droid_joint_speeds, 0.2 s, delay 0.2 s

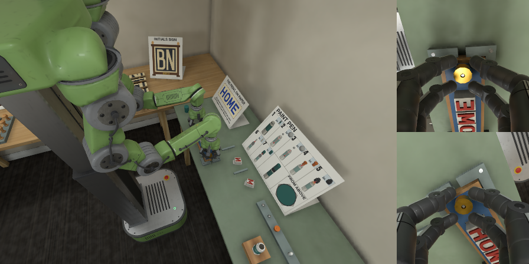R joints -16 -22 42 75 141 116 6, 406 -104 56, 0 0 -100, -87 49 0, 13, tips 19 -15 147, 18 14 146, -18 14 146, -18 -15 146. L joints -15 -10 19 90 138 123 -33, 411 108 55, 1 -1 -100, 99 -10 1, 14, tips 18 15 147, 18 -15 147, -18 -15 146, -18 15 146. Torso joints 782. Base. Camera 177 -598 920, 20 59 -78, 94 -34 -1

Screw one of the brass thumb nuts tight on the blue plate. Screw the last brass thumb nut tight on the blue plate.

[0.06, 0.06, 0.11, -0.29, 0.10, -0.18, -2.17, 0.74, 0.000, -0.024, 0.000, 0.000, 0.024, 0.000, 0.000, 0.024, 0.000, 0.000, -0.025, 0.000, 0.02, -0.01, -0.15, 0.09, 0.07, -0.07, 1.55, 0.74, 0.000, 0.024, 0.000, 0.000, -0.018, 0.000, 0.000, -0.023, 0.000, 0.000, 0.019, 0.000, 0.000, 0.000, 0.000, 0.00]
